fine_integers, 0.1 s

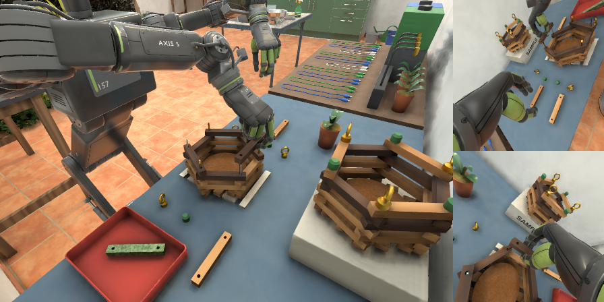R 545 41 143, 0 -1 -100, 100 4 0, 14, tips 16 33 125, 24 62 125, 6 61 125, -10 42 56, -22 42 51. L 405 328 201, -1 -1 -100, -82 57 0, 34, tips 15 -22 124, 24 -71 125, 6 -71 125, -10 -41 66, -21 -39 59. Base. Camera 758 -379 482, -45 64 -62, 83 56 -3
54485,4082,14295,21750,22555,-163,1364,1555,3284,12454,2351,6202,12502,635,6095,12523,-992,4245,5596,-2182,4164,5135,40482,32777,20128,14573,-27650,68,3377,1521,-2236,12442,2369,-7146,12502,609,-7080,12484,-955,-4057,6621,-2107,-3940,5920,0,0,0

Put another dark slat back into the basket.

54495,4149,13881,21602,22597,-262,0,1588,4403,12087,2322,5751,12353,644,5483,12304,-1002,4268,5568,-2114,4078,5206,40470,32785,20137,14573,-27653,68,3429,1529,-2196,12442,2367,-7151,12500,606,-7085,12481,-957,-4056,6629,-2080,-3933,5899,0,13,-2
